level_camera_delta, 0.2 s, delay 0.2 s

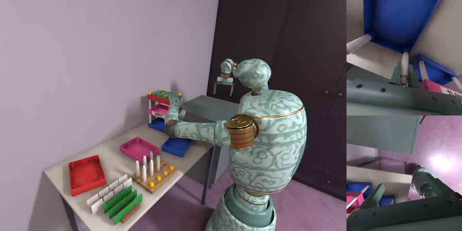R 396 376 1251, 0 100 -1, 96 0 -27, 110. L 52 566 1080, 8 96 28, -96 0 28, 17. Base. Camera 679, 2 42 91, 100 -4 0

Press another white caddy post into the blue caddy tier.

R500500500 L499501502498500500483
